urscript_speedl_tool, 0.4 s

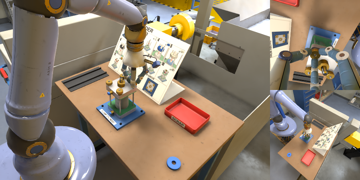R 8 479 632, 0 100 0, -90 -1 -44, 20, tips 0 -17 145, 15 10 145, -16 8 145. Base. Camera 646, 2 64 77, 100 -3 0

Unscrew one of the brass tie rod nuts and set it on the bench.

speedl(in_tool([0.003, -0.001, -0.005, 0.00, 0.00, 0.00]), a=5)
rq_move(246)
set_thumb([0.000, 0.000, 0.000])
set_index([0.002, 0.000, 0.003])
set_middle([-0.001, 0.002, 0.003])
set_base([0.000, 0.000, 0.000])
